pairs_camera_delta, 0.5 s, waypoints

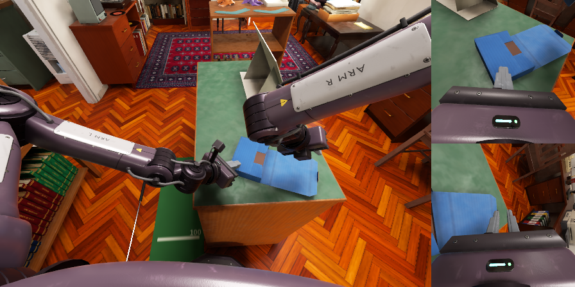R 288 24 510, 70 30 65, 71 -20 -68, 16. L 71 72 590, 66 -5 75, 62 60 -50, 0. Base. Camera 548, -1 -63 -78

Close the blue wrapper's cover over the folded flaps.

R: position x=+42 y=+15 z=+8 rotation rx=+7.4 ry=-14.1 rz=+11.5 grip=-16 | L: position x=-1 y=+5 z=+5 rotation rx=-0.6 ry=-0.7 rz=+0.5 grip=+1 | base forward=+0 left=+0 turn_left=+0.0
